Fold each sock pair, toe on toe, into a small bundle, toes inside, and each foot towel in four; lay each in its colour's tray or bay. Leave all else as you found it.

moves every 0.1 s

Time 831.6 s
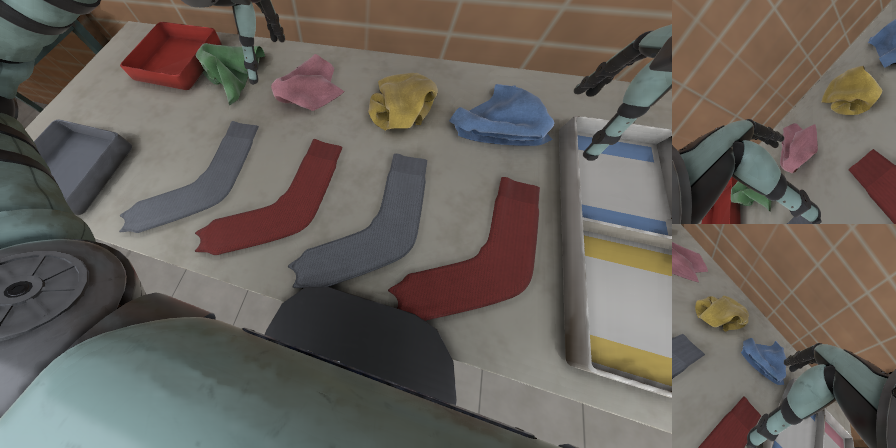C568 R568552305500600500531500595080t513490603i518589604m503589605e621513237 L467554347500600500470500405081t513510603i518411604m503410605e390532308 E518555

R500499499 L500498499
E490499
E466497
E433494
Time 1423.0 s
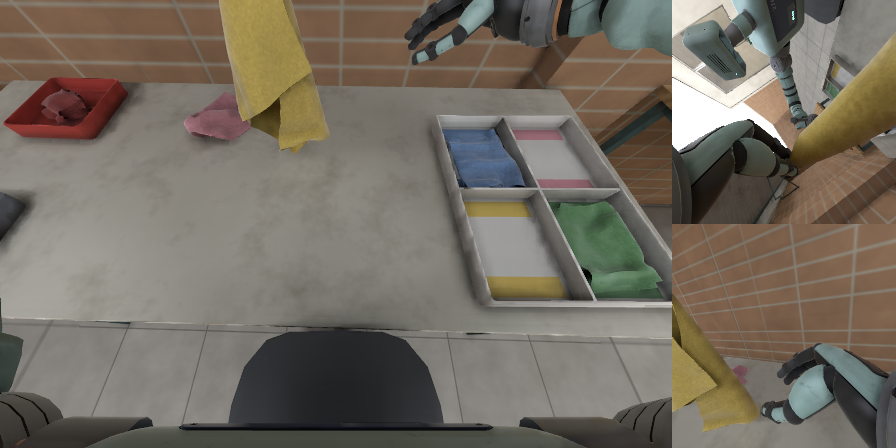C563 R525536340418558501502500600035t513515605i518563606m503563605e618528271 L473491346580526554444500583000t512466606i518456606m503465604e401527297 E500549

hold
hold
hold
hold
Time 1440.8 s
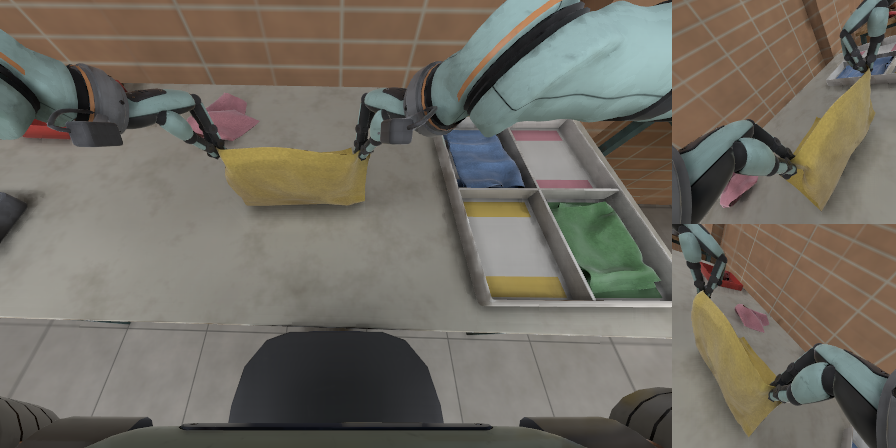C562 R508559318474597500467491594000t513533606i518539605m506541607e602522288 L452560318526597500465509407000t511463605i519455606m503465603e369521256 E500549

R499514483500500500500 L500514483
R499513484 L501513484
R500507490 L501507490
hold
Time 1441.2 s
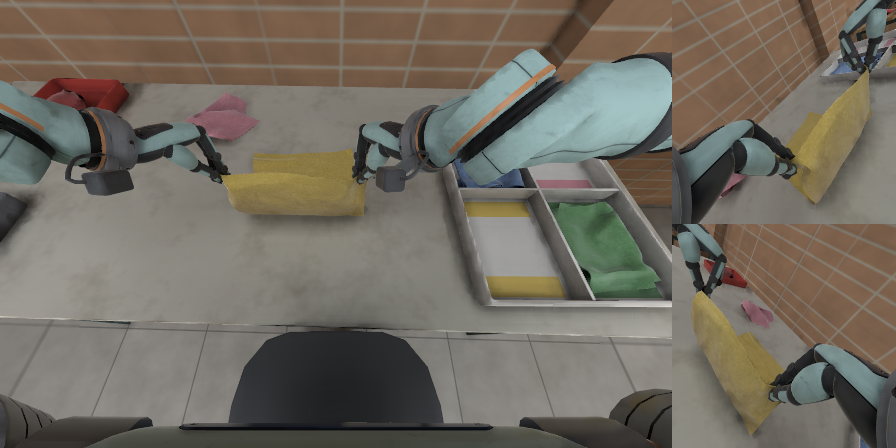C562 R507566311474597500468491594000t513533606i518539605m506541607e601524289 L452566311526597500465509407000t511463605i519455606m503465603e368521253 E500549

R501499499
hold
hold
hold
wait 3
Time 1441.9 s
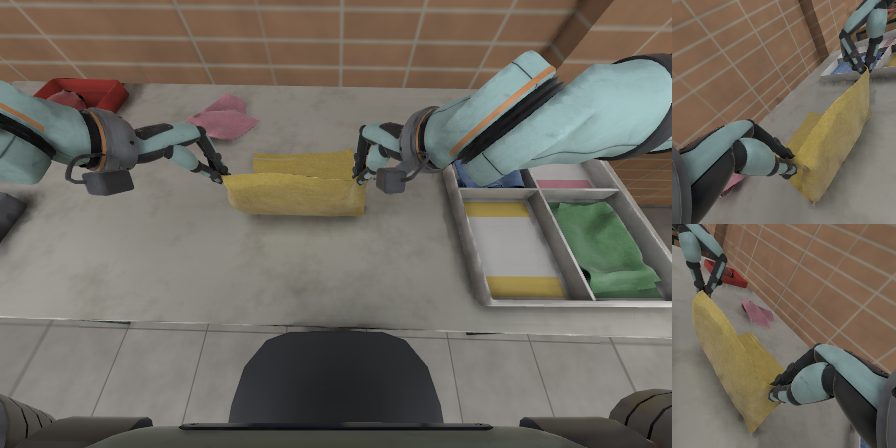C562 R507566311474597500467491594000t513533606i518539605m506541607e601524289 L452566311526597499465509407000t511463605i519455606m503465603e368521253 E500549

R500501507 L500501508
R500504515 L499504517
R500506518 L498506519
R500505518 L497506517e503505511
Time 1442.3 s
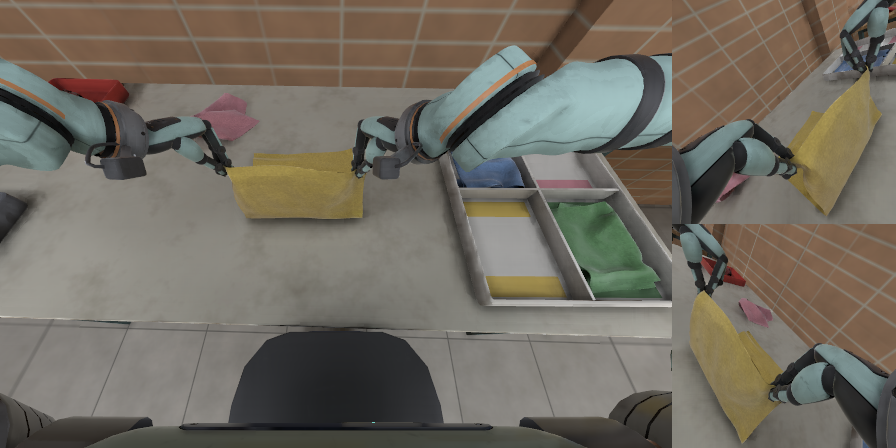C562 R507568317474597500467492594000t513533606i518539605m506541607e601527290 L452568317526597499465508407000t511463605i519455606m503465603e369524257 E500549

R501504517 L497505516e504503511
R501504516 L498504517e502508512
R500508515 L498509517e503509513
R499514515 L499515517e504511515
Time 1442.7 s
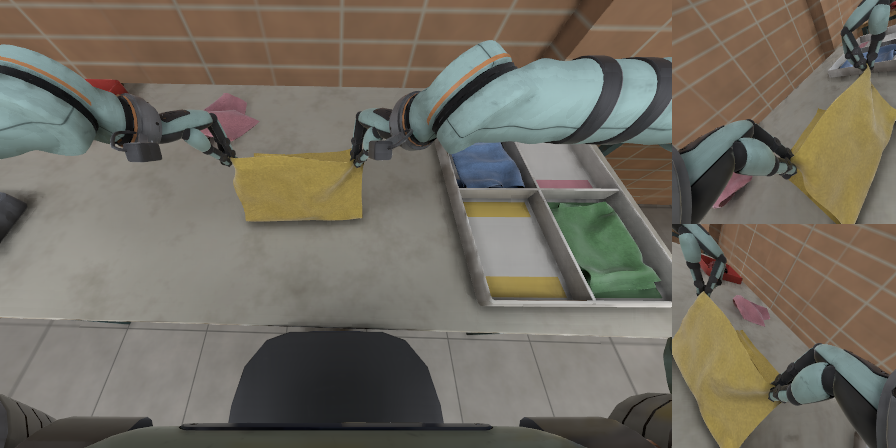C562 R507570324475597500467491594000t513533606i518539605m506541607e600531291 L451571324526597499465508407000t511463605i519455606m503465603e370526262 E500549

R499517518 L499516518
R499517520 L499515518
R499515519 L499515517
R499515519 L498516516
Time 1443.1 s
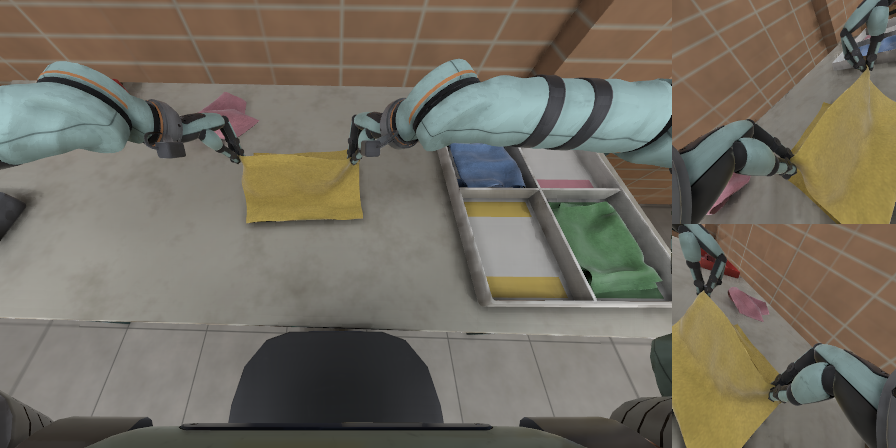C563 R507579333475597500467492594000t513533606i518539605m506541607e598537293 L450580333526597499465508407000t511463605i519455606m503465603e372531267 E500549

R499516518 L498516516
R499516517 L498515517
R500515518 L499515517
R501514519 L499515516
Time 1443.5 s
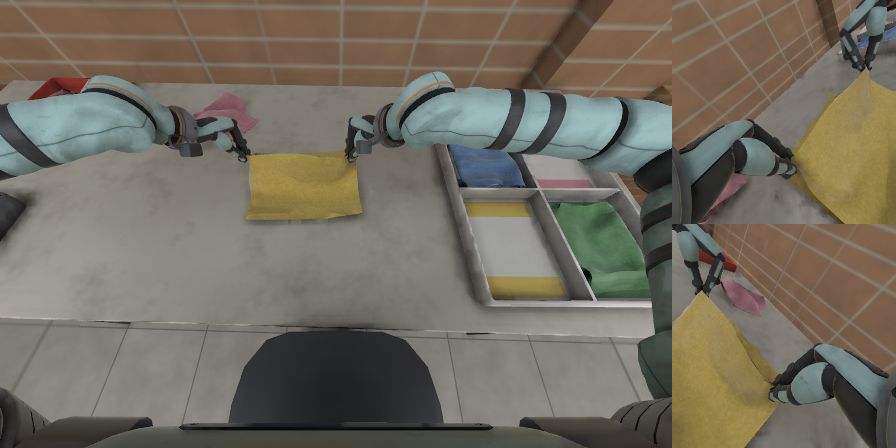C562 R506587342475597500467492594000t513533606i518539605m506541607e596543295 L450588341526597499465508407000t511463605i519455606m503465603e374537272 E500549

R500515518 L499515516
R500516517 L499515515
R500513515 L499513514
R499510512 L499510512
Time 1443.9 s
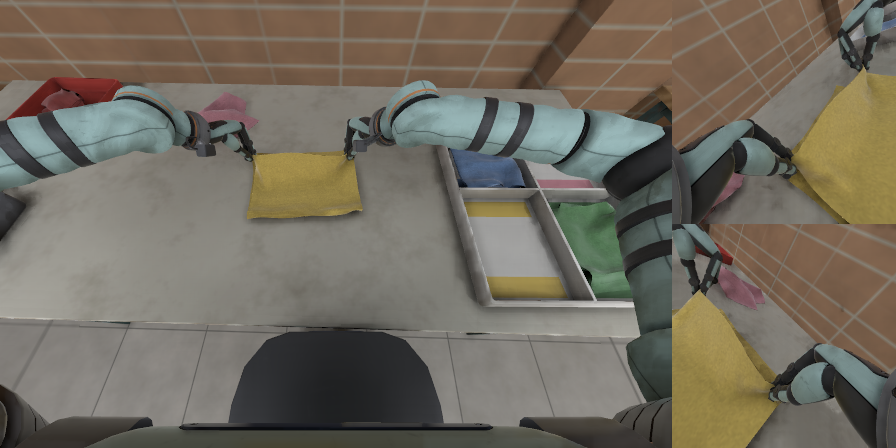C563 R506594350475597500467492594000t513533606i518539605m506541607e593548296 L449595348526597499465508407000t511463605i519455606m503465603e377542276 E500549

R499508511 L499509511
R500508510 L499509511
R500508510 L499508511
R500507511 L500507511
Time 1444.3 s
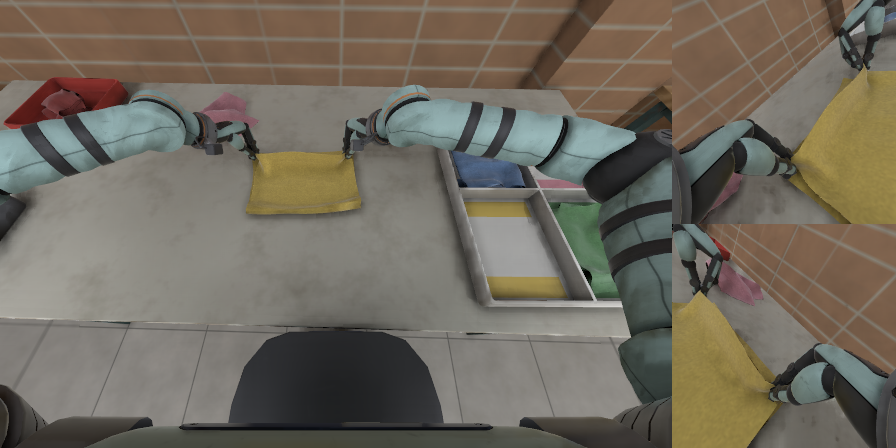C562 R505598355474597500467492594000t513533606i518539605m506541607e590551297 L449599354526597499465508407000t511463605i519455606m503465603e380545279 E500549

R500504506 L501503506
L501500501
hold
hold
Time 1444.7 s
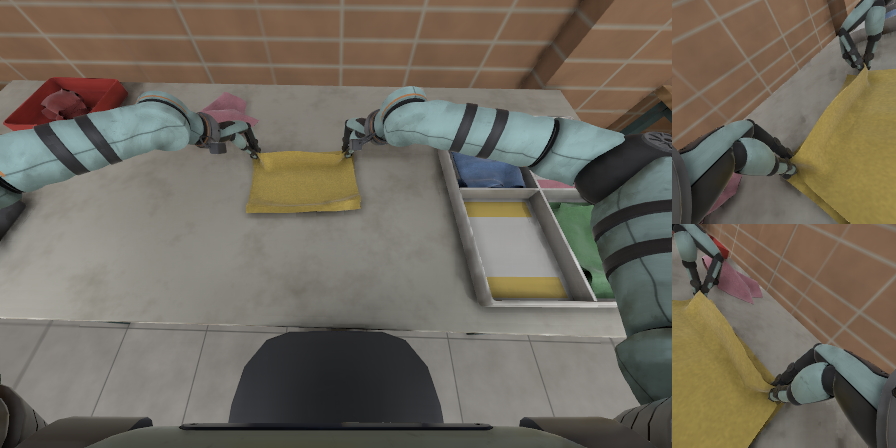C563 R505600357475597500467491594000t513533606i518539605m506541607e589551298 L449601356526597499465509407000t511463605i519455606m503465603e381546280 E500549

R500501503 L499500502
R500503506e494500503 L499503506
R500504507 L499505508
R500504507t502524490 L499504508
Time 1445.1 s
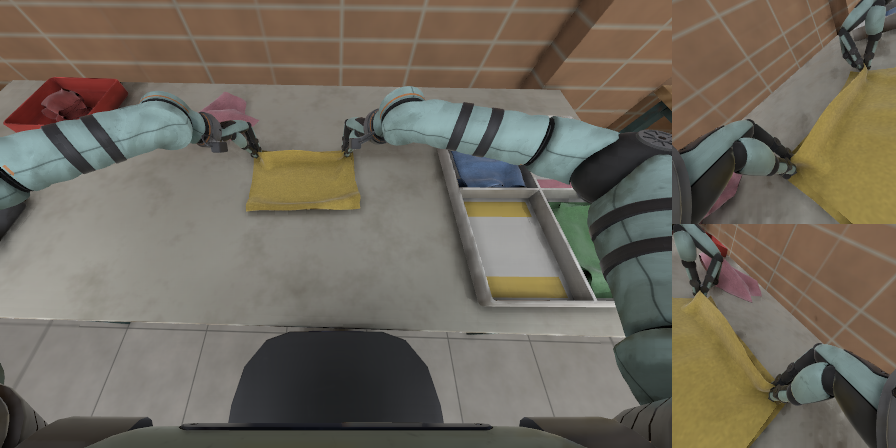C563 R505602359474597500467491594000t513533606i518539605m506541607e587551298 L448603358526597499465508407000t511463605i519455606m503465603e382548282 E500549

R501502504t502517493i498493496m498495496 L500501505t503485494i498513494m500500499
R501499501t501510497i499498499m498498498 L500499503t502492497i499508497m500497501
R501498503t500498499i500508501m498507499 L501497504t501505500i499496500m500490502
R500498506t501501499i500503500m499503499 L501497505t501502499i499502499m500492502
